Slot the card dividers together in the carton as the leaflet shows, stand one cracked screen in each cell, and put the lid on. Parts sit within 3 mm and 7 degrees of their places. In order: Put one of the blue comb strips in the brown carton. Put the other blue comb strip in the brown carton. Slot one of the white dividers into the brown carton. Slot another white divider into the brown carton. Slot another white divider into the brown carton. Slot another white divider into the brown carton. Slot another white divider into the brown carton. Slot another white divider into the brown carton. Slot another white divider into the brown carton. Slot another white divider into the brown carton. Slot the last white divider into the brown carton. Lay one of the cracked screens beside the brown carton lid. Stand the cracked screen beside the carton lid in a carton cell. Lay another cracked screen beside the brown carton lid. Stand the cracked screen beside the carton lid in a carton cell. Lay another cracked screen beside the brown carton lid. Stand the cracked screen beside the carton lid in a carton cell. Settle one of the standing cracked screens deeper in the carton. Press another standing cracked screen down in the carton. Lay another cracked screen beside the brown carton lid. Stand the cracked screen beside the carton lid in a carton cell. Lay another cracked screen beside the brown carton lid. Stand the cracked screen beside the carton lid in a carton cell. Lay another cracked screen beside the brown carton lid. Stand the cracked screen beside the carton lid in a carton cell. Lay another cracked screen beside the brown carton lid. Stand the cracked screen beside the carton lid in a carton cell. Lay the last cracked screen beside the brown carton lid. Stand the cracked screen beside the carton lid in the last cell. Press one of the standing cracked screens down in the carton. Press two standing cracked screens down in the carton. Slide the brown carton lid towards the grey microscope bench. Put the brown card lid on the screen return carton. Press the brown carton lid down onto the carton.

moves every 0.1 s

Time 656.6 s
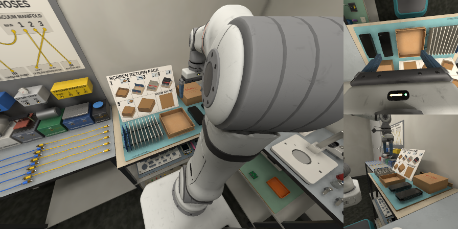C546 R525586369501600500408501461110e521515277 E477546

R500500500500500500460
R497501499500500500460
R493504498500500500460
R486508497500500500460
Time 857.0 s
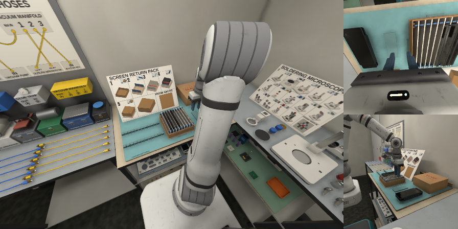C546 R540626385498600499408497461037e526519307 E477546

R551501519500500498540
R551501520500500498536
R551502520
R549502518501500498500
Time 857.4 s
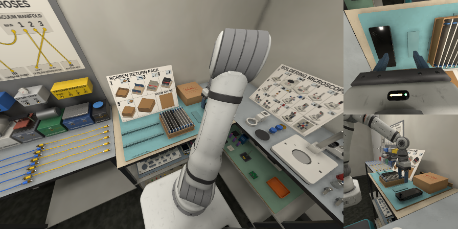C546 R561627393499600499408499461073e534523316 E477546

R541505515
R531508512
R518515507
R508520504
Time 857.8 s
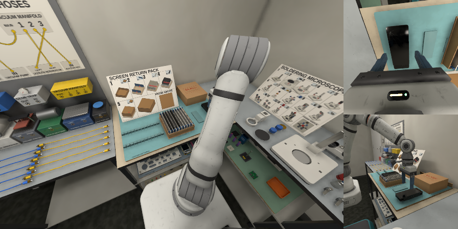C546 R572632397500600499408500461078e540528323 E477546

R502523501
R501523500
R500519500
R500514500
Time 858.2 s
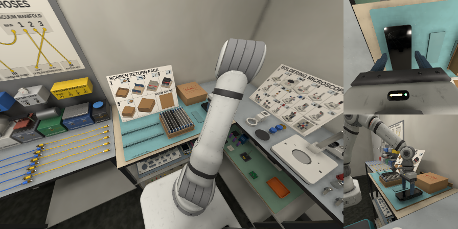C546 R573640397500600499408500461078e542530326 E477546

R500510500
R501508500
R501505500
hold
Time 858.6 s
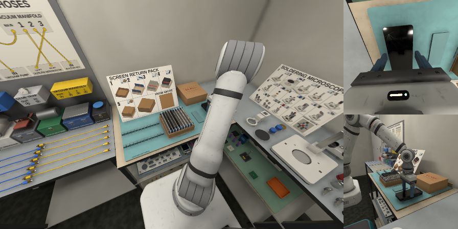C546 R573643397500600500408500461078e543531328 E477546

hold
hold
R499500500500500500494
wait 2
R501499500500500500494
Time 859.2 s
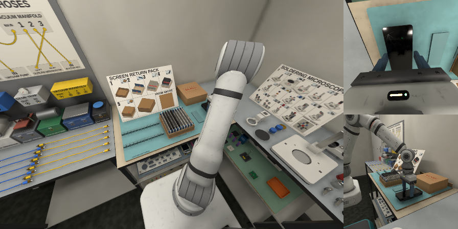C546 R573643397500600500408500461072e543531328 E477546

hold
R500500500500500500494
hold
R500500500500500500494
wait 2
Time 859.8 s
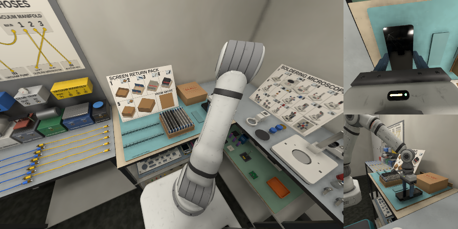C546 R573643398500600500408500461067e543531328 E477546

R500496499
R500493499
R500491500
R500490500
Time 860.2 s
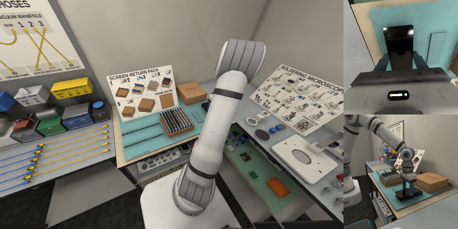C546 R573641397500600500408500461067e543531327 E477546

R500490500
R500491500
R500495500
hold
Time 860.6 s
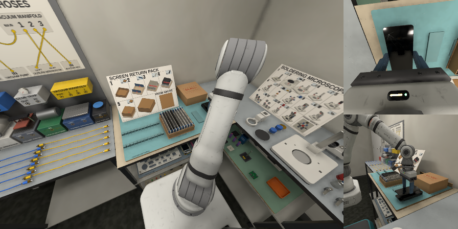C546 R573638397500600500408500461067e542530326 E477546

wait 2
R500494500
R500488500
R500478500
R499473501500501500500
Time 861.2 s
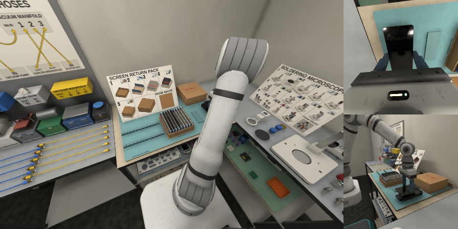C546 R573635397500600500408500461067e541528324 E477546

R497473503500505500500
R494480506500509500500
R491489509500514500500
R488496511500517500500
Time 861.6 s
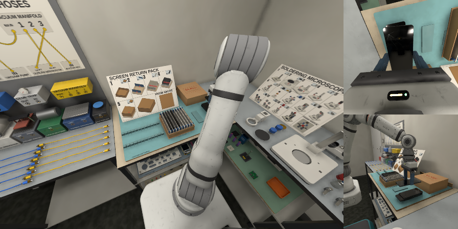C546 R571625399501600500405500470067e539527322 E477546

R487500512500518500500
R488500513500519500500
R488500513500519500500
R487500513500519500500
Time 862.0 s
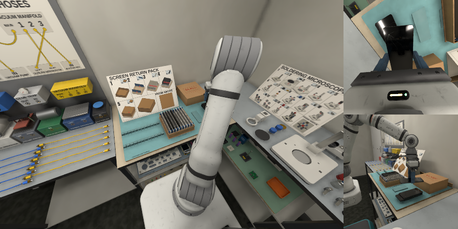C546 R565625405501600499400501499067e538528325 E477546

R487500513501519501500
R487499513501519501500
R488500512500519500500
R488501512500519500500
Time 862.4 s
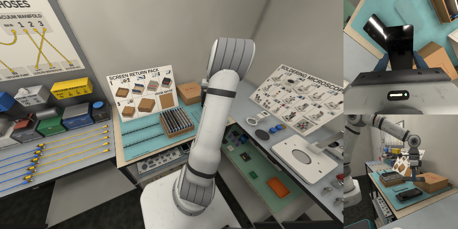C546 R560625410500600500404500527067e536530328 E477546

R487500513500519500500
R488500513500519500500
R487500513500519500500
R487500512500519500500
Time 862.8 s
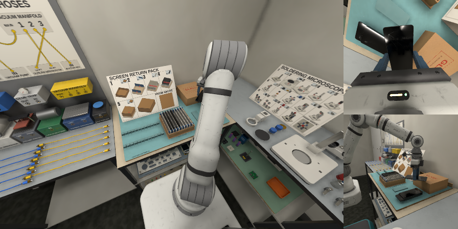C546 R555625415500600499414501552067e535532332 E477546

R488499512501519500500
R487500512500518500500
R487500513500519500500
R488500513500519500500
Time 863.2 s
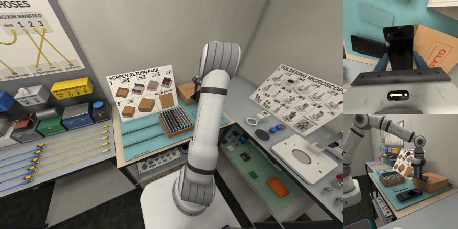C546 R549625420500600499432501573067e533534335 E477546

R488500512501519500500
R489500511500518501500
R489500511500516501500
R491500509500513500500
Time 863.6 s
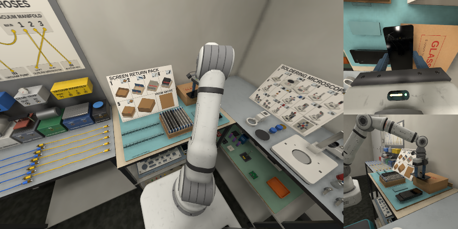C546 R544625425499600499452500588067e531536339 E477546

R494503506500509500500
R497507503500505500500
R499511501
R499511500501501500500
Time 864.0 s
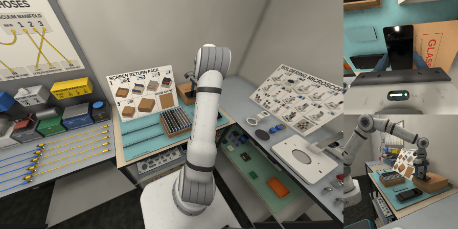C546 R542628427500600499460501592067e531538341 E477546

R500509500
R500506500500500500500
R500503500
hold
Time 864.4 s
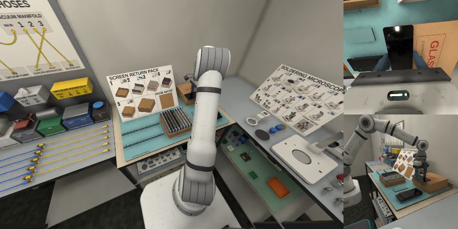C546 R542631427500600500461500592067e531539342 E477546

hold
hold
R500500499500500500514
R500500499500500500510
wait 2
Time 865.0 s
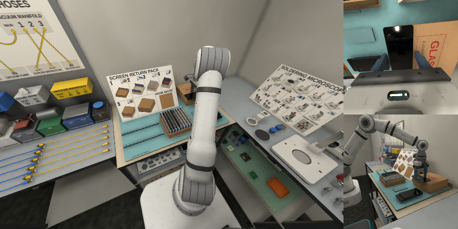C546 R542631427500600500461500592077e531539342 E477546

hold
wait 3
R500498500502500501500
R501495500504500501500
R501493498508500503500
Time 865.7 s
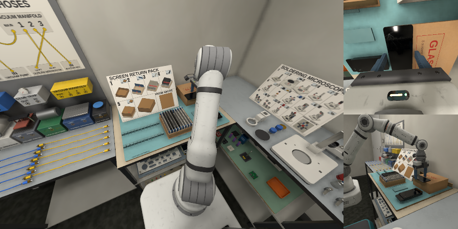C546 R542630427498600503461496592077e531538340 E477546

R501493497511500505500
R502495496514500506500
R502497495515500507500
R503497494516500507500
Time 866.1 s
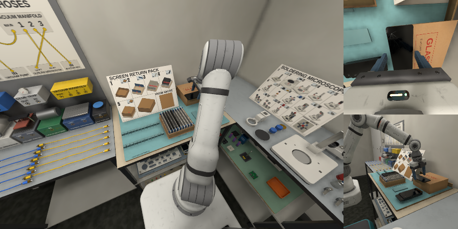C546 R543629426491598520462478590077e532531332 E477546

R503497494517500507500
R502498494517500507500
R502499494517500507500
R502500495516500507500
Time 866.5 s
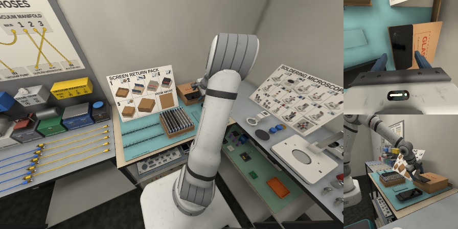C546 R544628423480587545466451580077e534526323 E477546

R502500495516500507500
R502500496516500507500
R502500496517500507500
R501500496517500507500
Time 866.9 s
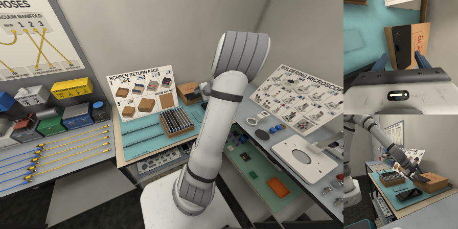C546 R545628421472572564472431566077e537525319 E477546

R501501497517500507494
R501501498517500507500
R501501498517500507500
R501500498517500507494
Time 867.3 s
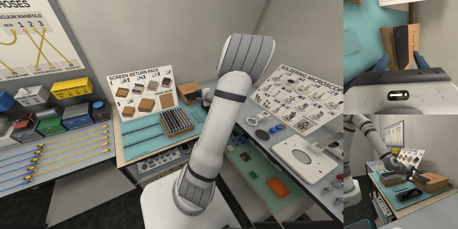C546 R545629420466552578480415548067e540526320 E477546

R501500498517500507500
R502500499517500507494
R501500500517500507500
R500501500516500507494
